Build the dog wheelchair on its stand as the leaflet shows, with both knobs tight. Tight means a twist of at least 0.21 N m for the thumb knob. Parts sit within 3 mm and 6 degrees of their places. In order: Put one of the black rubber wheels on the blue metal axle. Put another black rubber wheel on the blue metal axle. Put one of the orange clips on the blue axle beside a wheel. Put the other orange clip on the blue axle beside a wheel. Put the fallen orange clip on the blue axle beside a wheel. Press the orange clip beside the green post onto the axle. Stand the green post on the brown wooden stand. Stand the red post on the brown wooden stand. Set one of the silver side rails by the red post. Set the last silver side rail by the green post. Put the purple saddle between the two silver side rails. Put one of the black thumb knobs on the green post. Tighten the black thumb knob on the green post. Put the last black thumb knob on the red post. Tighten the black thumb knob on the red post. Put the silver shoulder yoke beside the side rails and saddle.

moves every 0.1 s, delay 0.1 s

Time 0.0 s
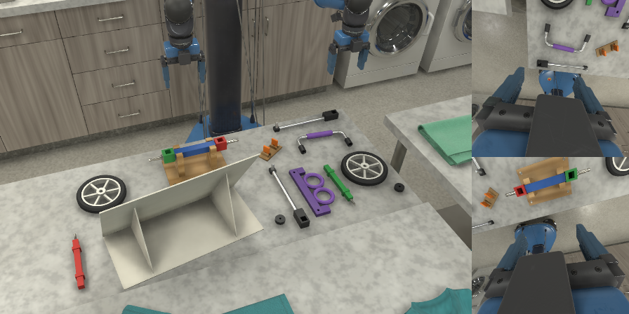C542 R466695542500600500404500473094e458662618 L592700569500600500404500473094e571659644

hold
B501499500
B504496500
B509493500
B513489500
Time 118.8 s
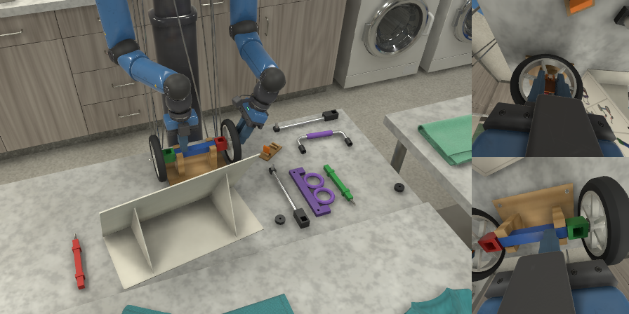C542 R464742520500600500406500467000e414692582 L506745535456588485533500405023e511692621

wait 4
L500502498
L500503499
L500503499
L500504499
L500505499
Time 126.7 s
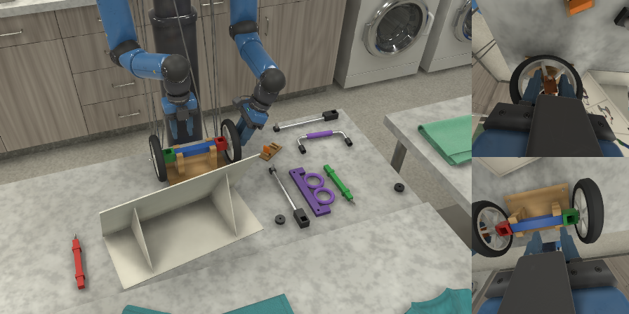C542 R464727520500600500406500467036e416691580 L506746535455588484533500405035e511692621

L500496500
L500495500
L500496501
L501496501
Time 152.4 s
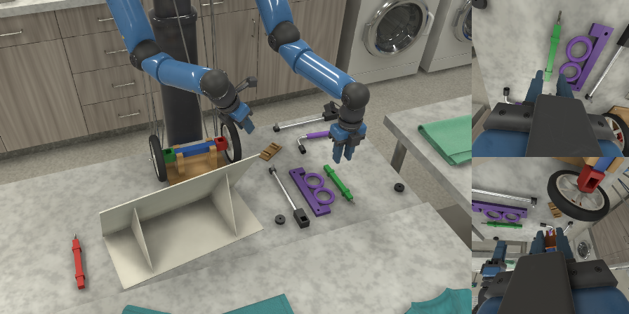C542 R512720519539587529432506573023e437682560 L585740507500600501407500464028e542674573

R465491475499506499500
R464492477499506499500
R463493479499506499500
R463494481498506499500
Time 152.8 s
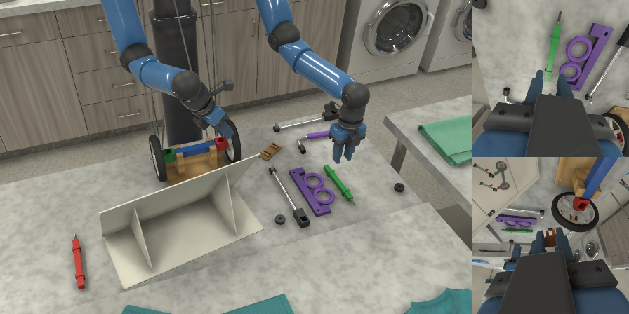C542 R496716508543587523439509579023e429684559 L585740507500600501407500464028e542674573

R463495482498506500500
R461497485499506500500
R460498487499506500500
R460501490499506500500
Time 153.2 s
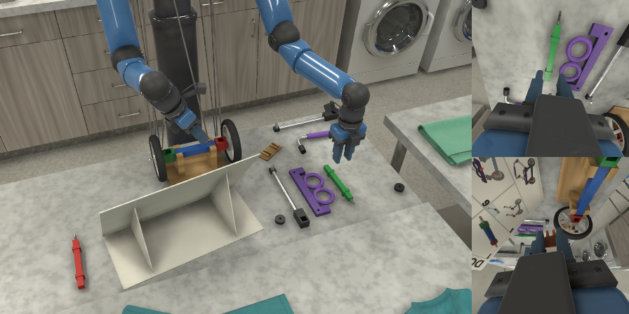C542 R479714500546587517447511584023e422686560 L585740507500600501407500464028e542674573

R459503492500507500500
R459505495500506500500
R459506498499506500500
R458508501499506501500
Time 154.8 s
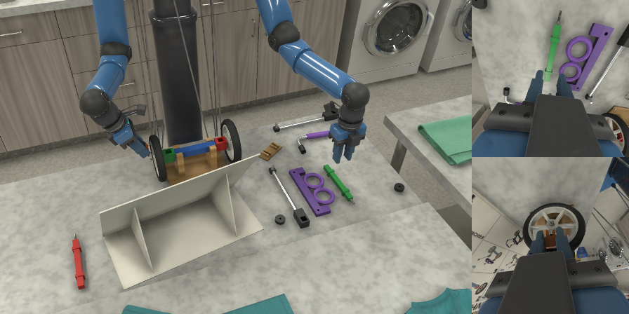C542 R437736510545588514467502594023e408692581 L585740507500600501407500464028e542674573

R502507502501500500500
R501504501
R501503501
hold
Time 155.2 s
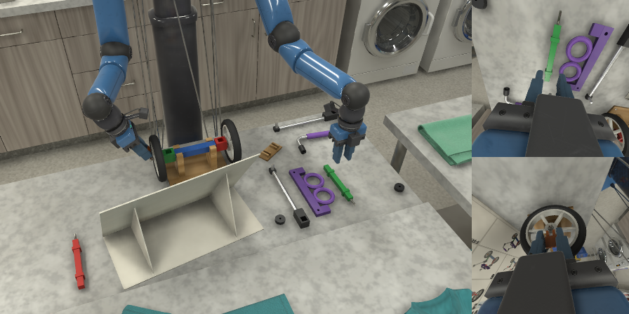C542 R438739511545588515467500594023e408692581 L585740507500600501407500464028e542674573

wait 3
R500500501
R501501501
R502501501
R501502500
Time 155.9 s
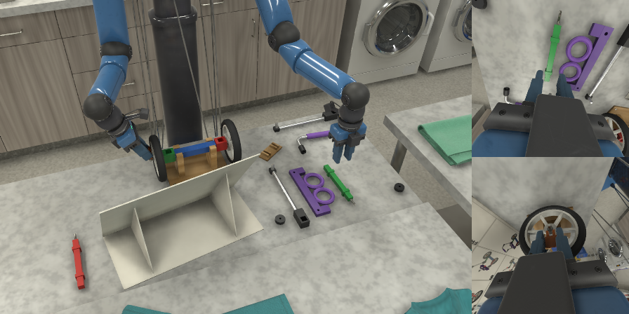C542 R438739511545588515467500594023e408692582 L585740507500600501407500464028e542674573

R501502500
hold
R500501500
hold
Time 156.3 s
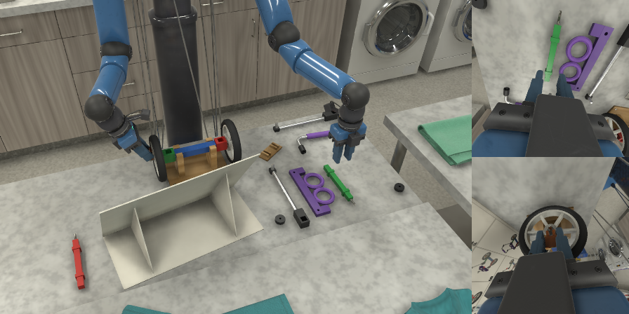C542 R438740511545588515467500594023e408692582 L585740507500600501407500464028e542674573

hold
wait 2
R501500501
hold
hold
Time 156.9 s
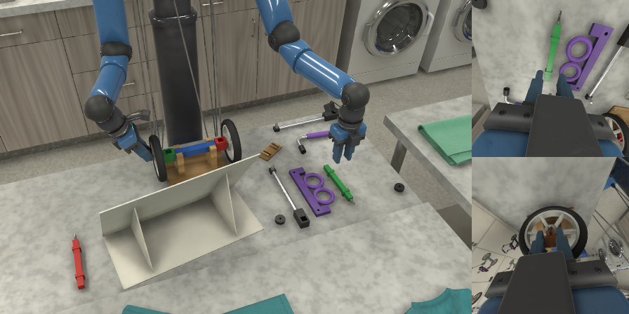C542 R439741511545588515467500594023e408692582 L585740507500600501407500464028e542674573

R500500500
hold
R500501500
R500502500
R500502501
hold
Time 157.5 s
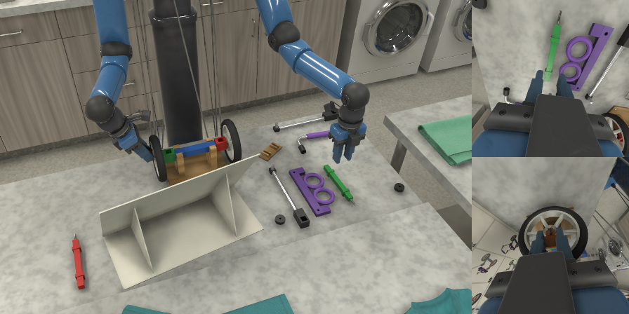C542 R439741511545588515467500594023e408692582 L585740507500600501407500464028e542674573

R500501500
R500502500
hold
R500500500
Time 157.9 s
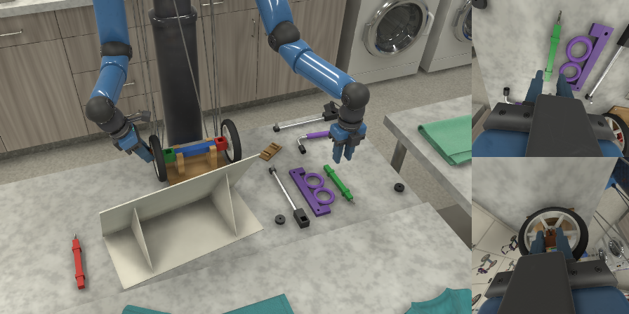C542 R439742511545588515467501594023e408692582 L585740507500600501407500464028e542674573

hold
hold
hold
hold
hold
R500500501
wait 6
R500500500
hold
hold
hold
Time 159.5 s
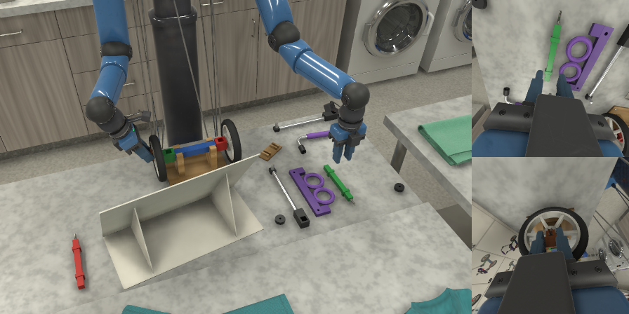C542 R439742511545588515467500594023e408692582 L585740507500600501407500464028e542674573

R499501500
hold
R500500500
hold
R500499500
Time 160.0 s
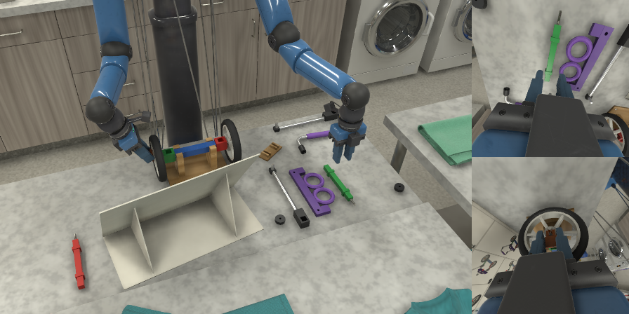C542 R439742511545588515467500594023e408692582 L585740507500600501407500464028e542674573

hold
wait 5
R499500500
hold
hold
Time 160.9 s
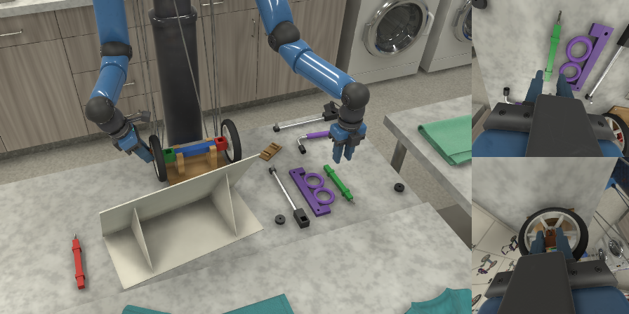C542 R439742511545588515467500594023e408692582 L585740507500600501407500464028e542674573

hold
R499500500
R499501500
R500500500
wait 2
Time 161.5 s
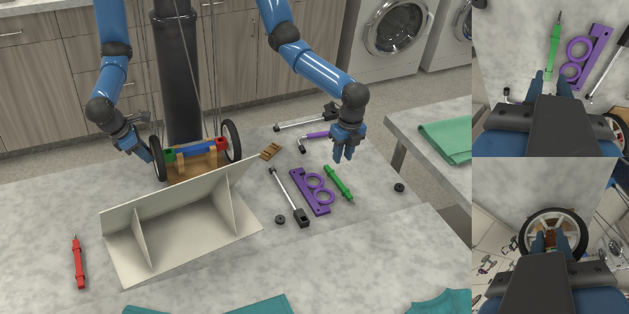C542 R439742511545588515467500594023e408692582 L585740507500600501407500464028e542674573

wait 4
R499499501
hold
hold
hold
R500500500
hold
hold
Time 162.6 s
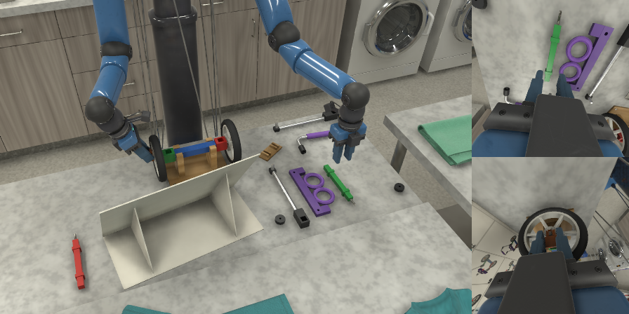C542 R438742511545588515467500594023e408692582 L585740507500600501407500464028e542674573

R500500500
R500501500
R500502500
hold
R500502501
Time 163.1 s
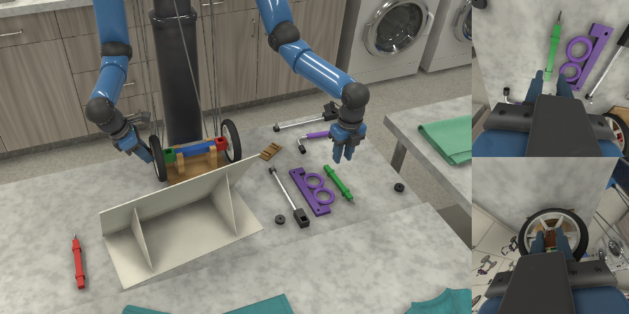C542 R439742511545588515467500594023e408692582 L585740507500600501407500464028e542674573

hold
R500502500
R500502500499500500500
R500501501497500499500
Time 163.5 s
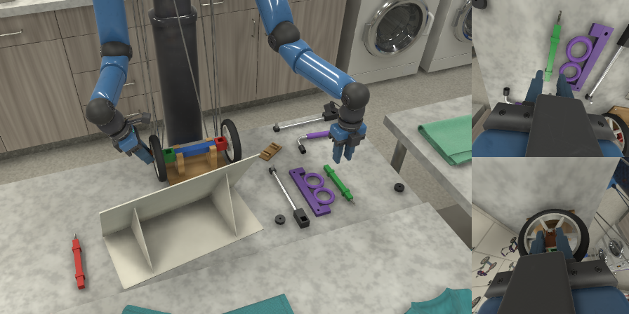C542 R439743511545588515467501594023e408692582 L585740507500600501407500464028e542674573

R500500501496500499500
R500500500496500499500
R500500501496500498500
R500500501496500498500
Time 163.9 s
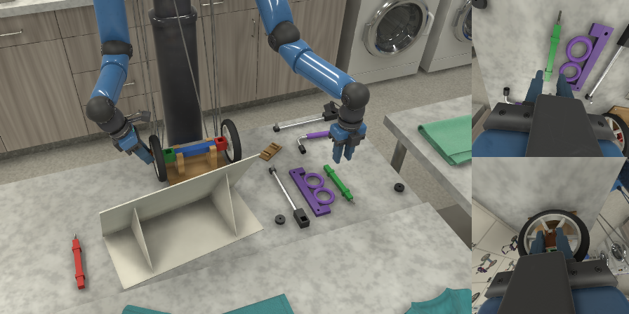C542 R439744511546588510467507594023e408692585 L585740507500600501407500464028e542674573

R500500500496500499500
R500500500497500499500
R499500500498500499500
R499500500498500499500
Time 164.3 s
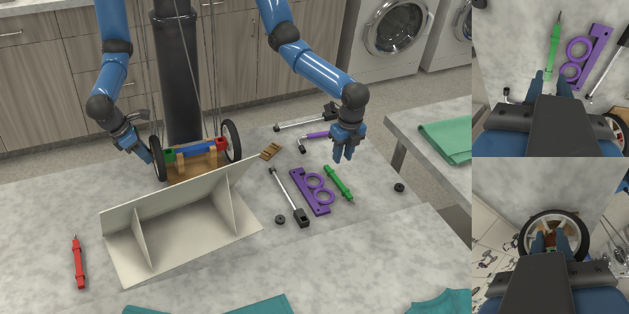C542 R439744512548587505467512594023e408692588 L585740507500600501407500464028e542674573

hold
hold
R500499500500500500515
R500499500500500500507
hold
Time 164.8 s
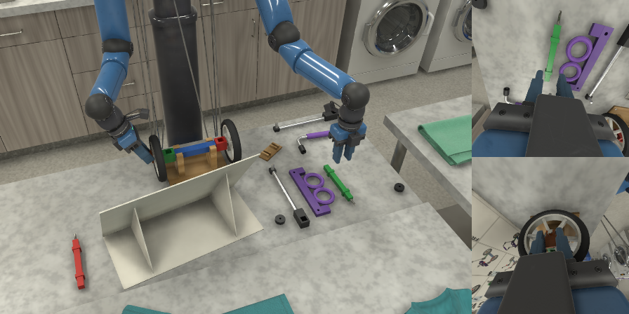C542 R438744511549587504467514593023e408692589 L585740507500600501407500464028e542674573

hold
hold
hold
hold
